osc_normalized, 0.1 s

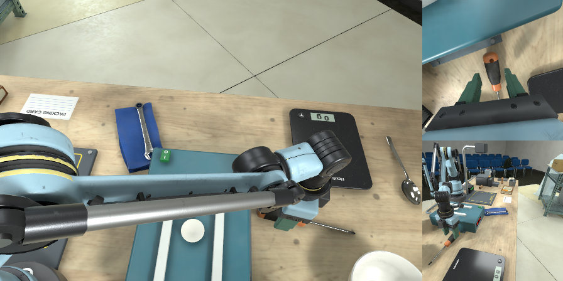R 459 -167 948, 0 0 -100, 81 59 0, 52. Camera 199 -207 1481, 40 40 -83, 75 -66 5

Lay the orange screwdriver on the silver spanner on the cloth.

[0.001, 0.001, -0.037, 0.000, 0.000, 0.000, -0.10]
